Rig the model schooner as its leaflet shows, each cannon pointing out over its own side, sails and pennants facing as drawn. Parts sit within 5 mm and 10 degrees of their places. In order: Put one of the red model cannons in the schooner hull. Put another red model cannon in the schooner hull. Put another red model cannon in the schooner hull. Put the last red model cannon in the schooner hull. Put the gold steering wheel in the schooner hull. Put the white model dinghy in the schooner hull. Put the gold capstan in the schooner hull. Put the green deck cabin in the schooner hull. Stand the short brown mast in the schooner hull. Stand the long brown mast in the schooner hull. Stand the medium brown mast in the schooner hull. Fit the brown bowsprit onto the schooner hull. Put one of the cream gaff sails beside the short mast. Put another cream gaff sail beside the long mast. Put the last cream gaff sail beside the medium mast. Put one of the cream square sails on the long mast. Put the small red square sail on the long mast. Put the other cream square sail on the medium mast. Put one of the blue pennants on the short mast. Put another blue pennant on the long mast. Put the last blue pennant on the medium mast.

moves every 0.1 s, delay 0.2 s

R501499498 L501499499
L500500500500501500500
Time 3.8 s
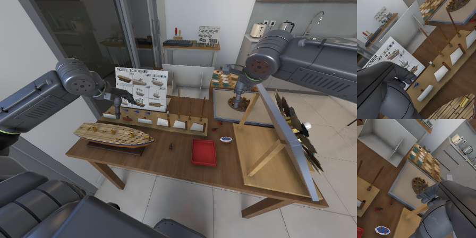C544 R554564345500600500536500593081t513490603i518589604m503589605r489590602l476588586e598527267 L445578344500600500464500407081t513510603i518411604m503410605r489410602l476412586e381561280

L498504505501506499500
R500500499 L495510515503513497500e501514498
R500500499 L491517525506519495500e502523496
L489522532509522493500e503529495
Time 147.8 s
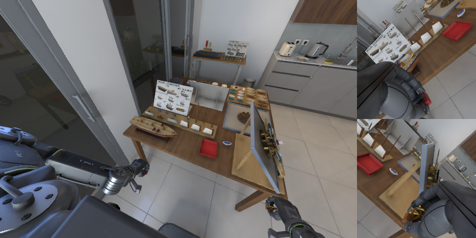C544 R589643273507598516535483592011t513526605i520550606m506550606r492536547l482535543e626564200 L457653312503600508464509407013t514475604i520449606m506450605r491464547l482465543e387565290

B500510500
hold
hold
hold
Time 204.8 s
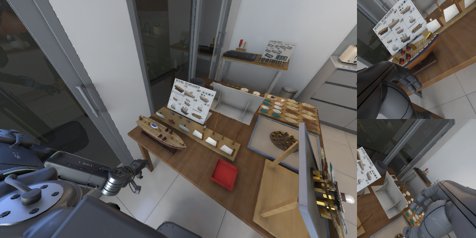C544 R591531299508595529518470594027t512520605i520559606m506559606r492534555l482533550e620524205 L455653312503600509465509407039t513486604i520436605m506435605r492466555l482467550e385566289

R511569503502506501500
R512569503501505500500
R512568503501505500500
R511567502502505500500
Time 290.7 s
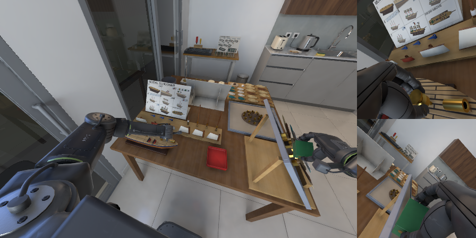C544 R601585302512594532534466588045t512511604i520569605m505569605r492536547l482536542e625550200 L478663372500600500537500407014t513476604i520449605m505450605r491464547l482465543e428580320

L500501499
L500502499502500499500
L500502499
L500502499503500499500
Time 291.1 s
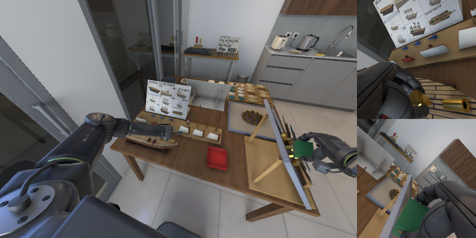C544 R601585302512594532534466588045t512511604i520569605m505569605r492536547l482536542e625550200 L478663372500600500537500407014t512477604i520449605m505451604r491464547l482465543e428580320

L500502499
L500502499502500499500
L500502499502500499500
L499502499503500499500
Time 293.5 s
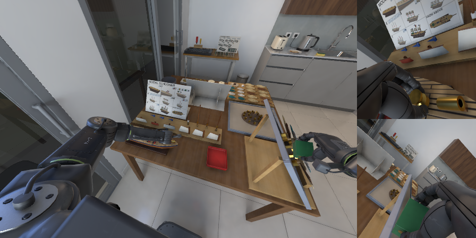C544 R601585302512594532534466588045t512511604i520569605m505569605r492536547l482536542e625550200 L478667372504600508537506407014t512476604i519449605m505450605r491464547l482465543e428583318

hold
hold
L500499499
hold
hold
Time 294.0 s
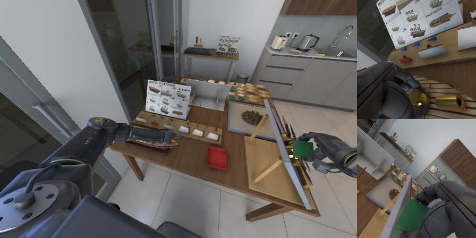C544 R601585301512594532534466588045t512511604i520569605m505569605r492536547l482536542e625550200 L478668372504600508537506407014t512476604i519448606m505450605r491464547l482465543e428584318

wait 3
Rt502517498
hold
hold
Lt502490498i499506498m500507497
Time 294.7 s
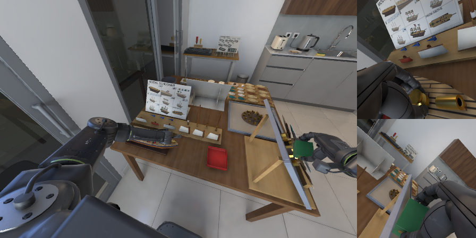C544 R601585302512594532534466588045t512511604i520569605m505569605r492536547l482536542e625550200 L478668372504600507537505407014t512476604i519448606m505450605r491464547l482465543e428584318

Lt500498500i500501500m500502500
Lt500501500i500499500m500499500
Lt500501500i500498500m500499500
Lt500502500i500498500m500498500
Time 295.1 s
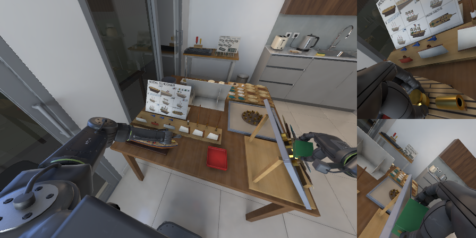C544 R601585302512594532534466588045t513511605i520569605m505569605r492536547l482536542e625550200 L478668372504600507537505407015t512476604i519448606m506449605r491464547l482465543e428584318

Lt500502500i500498500m500498500
Lt500504500i500497500m500497500
Lt500504500m500497499
Lt500504500
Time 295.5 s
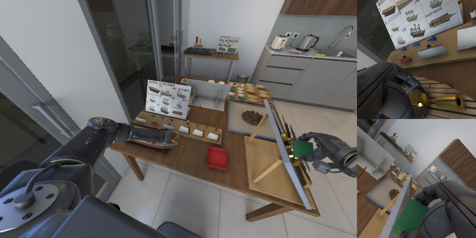C544 R601585302512594532534466588045t513511605i520569605m505569605r492536547l482536542e625550200 L478668372504600507537505407020t511478604i519445606m506446605r491464547l482465543e428584318

Lm500499500
hold
Lt500501499m500501500
L499497499
L499489500t501499500i500498500m500499500r500501501l500501501
L499479500t501497501m500498501r500502503l500500502
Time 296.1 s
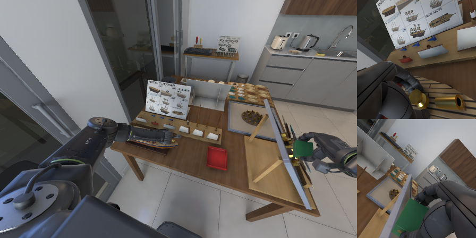C544 R601585302512594532534466588045t513511605i520569605m505569605r492536547l482536542e625550200 L478668372504600507537505407026t511482604i519443606m506444605r491464547l482465543e428584318

L498469497r500501505l500501503
L496464493m500498500l501502503
L494465486r500500502l501502504
L492470478r500500502e480484497
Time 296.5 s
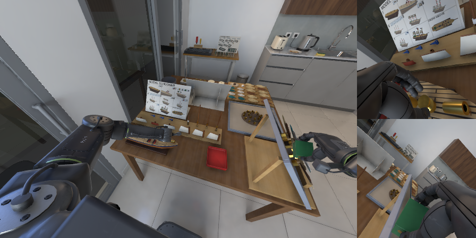C544 R601585302512594532534466588045t513511605i520569605m505569605r492536547l482536542e625550200 L478661372504600508537506407026t512480604i519441606m506442606r492466551l481466545e426581318

L488477469l500500503e478486494
L485484465r500500502
L484489467r500500502
L486492474
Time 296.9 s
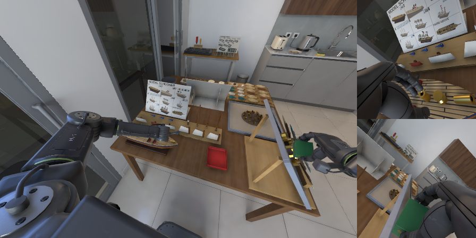C544 R601585302512594532534466588045t513511605i520569605m505569605r492536547l482536542e625550200 L476652366504600508537506407026t512479604i520441606m506441605r492466553l482467549e418575317

L490495484
hold
hold
Rt500518497
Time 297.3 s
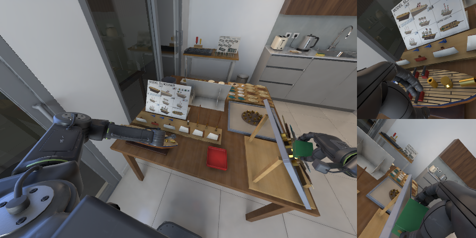C544 R601585302512594532534466588045t513511605i520569605m505569605r492536547l482536542e625550200 L471649357504600508537506407026t512479604i519441606m506441605r492466555l482467550e412574314

hold
hold
B501501504
B504502512
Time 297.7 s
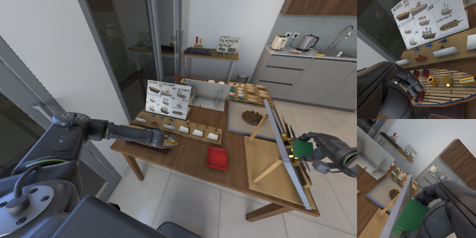C544 R601585302512594532534466588045t512511605i520569605m505569605r492536547l482536542e625550200 L471649356504600507537505407026t512479604i519441606m506441605r492466555l482467550e411574314

B508504523
B512506533
L499501501 B516508543
B519510553
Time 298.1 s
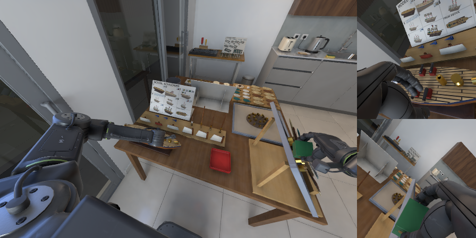C544 R601585302512594532534466588045t512511605i520569605m505569605r492536547l482536542e625550199 L471648357504600508537506407026t512479604i520441606m506441605r492466555l482467550e412574315

B522511561
B524513567
B525514572
B526515575
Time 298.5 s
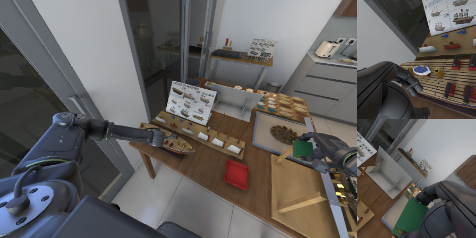C544 R601586302512594532534466588045t512511605i520569605m505569605r492536547l482536542e624550196 L471649356504600508537506407026t512479604i520441606m506441605r492466555l482467550e413574315

Rt502517497 B527515577
B527515578
B527515578
B526515575
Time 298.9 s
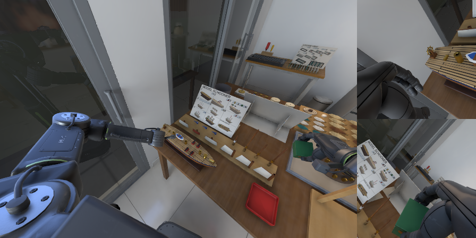C544 R601585302512594532534466588045t512511604i520569605m505569605r492536547l482536542e625550200 L471649356504600507537506407026t512479604i519441606m506441605r492466555l482467550e411574314

B525514570
B523512564
B520510557
B517509549
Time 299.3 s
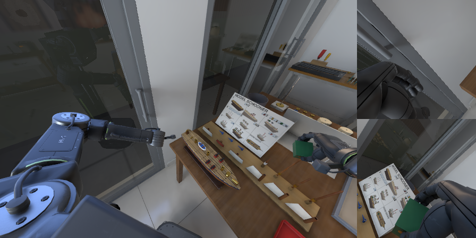C544 R601585301512594532534466588045t513511604i520569605m505569605r492536547l482536542e625550200 L471649356504600507537505407026t512479604i520441606m506441605r492466555l482467550e411574313

B514508540
B510506530
B507503519
B503501508
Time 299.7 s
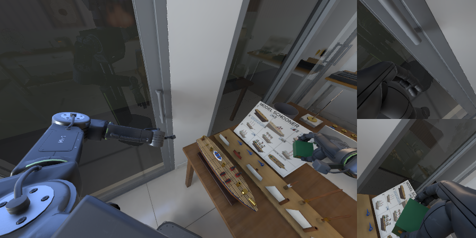C544 R601585301512594532534466588045t513511604i520569605m505569605r492536547l482536542e625550197 L471649356504600507537505407026t512479604i520441606m506441605r492466555l482467550e412574314

hold
hold
hold
hold
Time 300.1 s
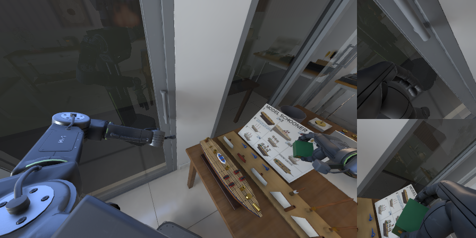C544 R601585301512594532534466588045t513511604i520569605m505569605r492536547l482536542e625550200 L471649356504600507537505407026t512479604i520441606m506441605r492466555l482467550e411574314

hold
R494506506500502501500
R488514511500504503500
R481524521500507505500
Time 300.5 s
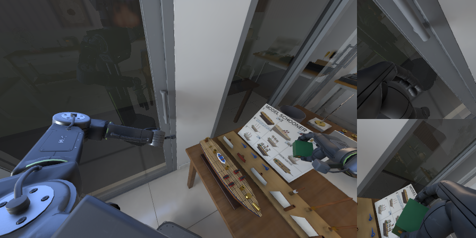C544 R601585302512594532534466588045t513511604i520569605m505569605r492536547l482536542e625550200 L471649356504600507537505407026t512479604i520441606m506441605r492466555l482467550e411574314

R474532530499510506500
R469536536499511507500
R466538538499512507500
R464538538500512507500e482502580
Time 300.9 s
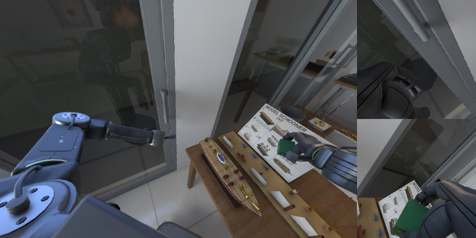C544 R595594310509595530543469585045t513511604i520569605m505569605r492536547l482536542e626546214 L471649356504600508537506407026t512479604i520441606m506441605r492466555l482467550e411574314

R464538538500512508500e476507577
R464537539500513508500
R464537539499513508500
R464538539499513508500e465523559
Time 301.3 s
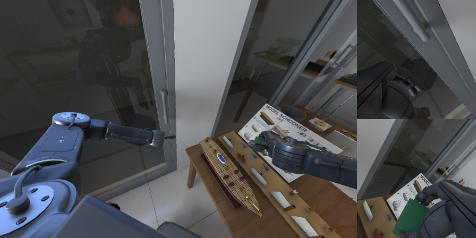C544 R583608323505596528558474578045t513511604i520569605m505569605r492536547l482536542e621546240 L471649356504600508537506407026t512479604i520441606m506441605r492466555l482467550e411574314

R465538539499513509500e459518556
R466539538500514509500e457520550
R468540537500515509500e454525545
R470542536500515509500
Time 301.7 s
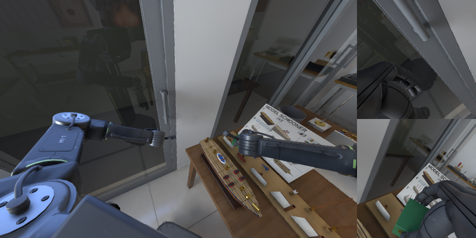C544 R571621337499597526571482568045t513511604i520569605m505569605r492536547l482536542e609553262 L471649356504600507537505407026t512479604i520441606m506441605r492466555l482467550e411574313

R472543535500515509500
R474546532500514509500
R476548528500513509500e452539521
R479551522500511508500e454541514
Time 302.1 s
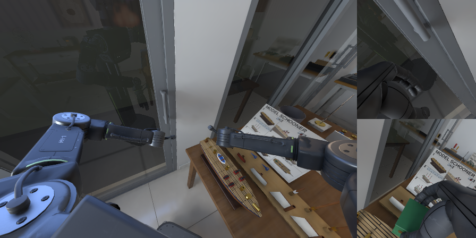C544 R560637350494596526584491554045t513511604i520569605m505569605r492536547l482536542e594563276 L471649356504600508537505407026t512479604i520441606m506441605r492466555l482467550e411574313

R484551517500509506500e456541508
R490544510500506504500e465537502
R496535504e474528499
R500521500e485516499
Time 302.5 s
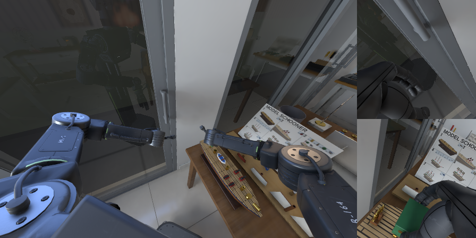C544 R553654358489596526590499543045t513511604i520569605m505569605r492536547l482536542e579576281 L471649356504600507537505407026t512479604i520441606m506441605r492466555l482467550e411574313

hold
hold
hold
hold
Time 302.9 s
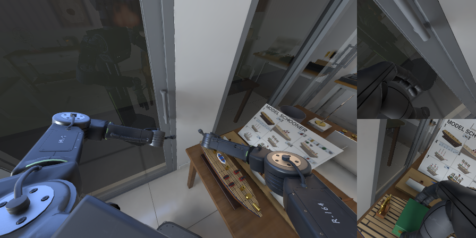C544 R552661359488596526591500541045t513511604i520569605m505569605r492536547l482536542e572583281 L471649356504600507537505407026t512479604i520441606m506441605r492466555l482467550e411574313

hold
hold
R502498499
hold
R502499499
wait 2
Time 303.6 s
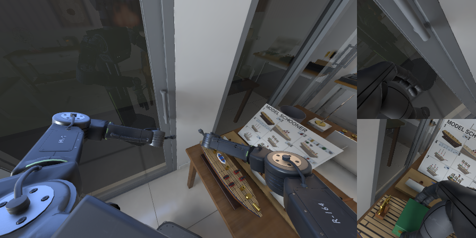C544 R553661359488596526591500541045t513511604i520569605m505569605r492536547l482536542e572583281 L471649356504600507537505407026t512479604i520441606m506441605r492466555l482467550e411574313

hold
R501499498500501500500
R500500499501501499500
R499502499
R499504500501501499500
R499505500
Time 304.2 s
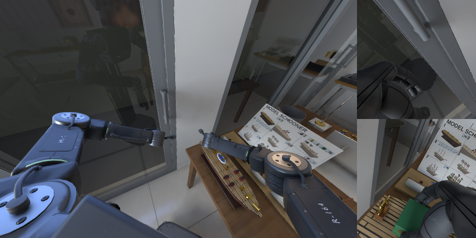C544 R553661359488596527591500541045t513511604i520569605m505569605r492536547l482536542e572583281 L471649356504600507537505407026t512479604i520441606m506441605r492466555l482467550e411574313

R500505499500501499500
R500505498
R501505498
R500505498
